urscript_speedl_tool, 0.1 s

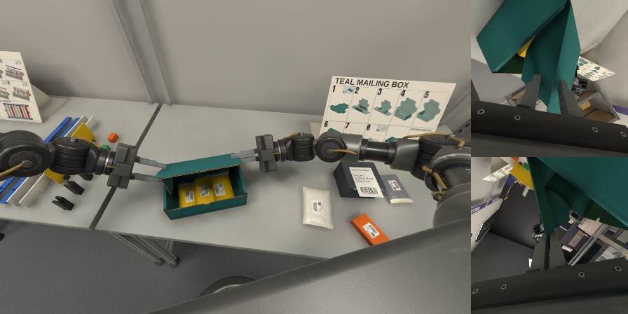R -1 487 375, -99 13 -10, 17 72 -67, 5. L -222 486 321, 83 55 13, 31 -64 70, 31. Head -14 52. Camera 651, 0 79 62, 100 0 0

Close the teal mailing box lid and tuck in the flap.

speedl(in_tool([0.000, 0.000, 0.000, 0.03, -0.03, -0.08]), a=5) # right
rq_move(254) # right
speedl(in_tool([-0.052, 0.014, -0.165, 0.14, 0.13, 0.24]), a=5) # left
rq_move(255) # left
set_head([0.00, 0.00])
